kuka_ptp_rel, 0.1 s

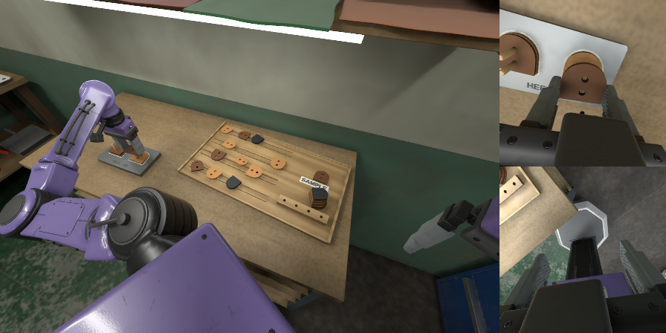R joints 168 25 54 114 5 -96 88, 326 -66 328, 0 0 -100, 0 -100 0, 94. L joints 114 137 85 92 -62 -127 32, 104 721 74, 1 0 -100, 54 -84 0, 56. Torso joints 707. Base. Head 50 51. Camera 99 59 598, 41 48 -78, 77 -64 0

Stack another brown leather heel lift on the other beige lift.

L: PTP_REL {A1 0.23, A2 0.11, A3 -0.41, A4 0.14, A5 -0.39, A6 0.35, A7 -0.10}
L: GRIP(46.1)
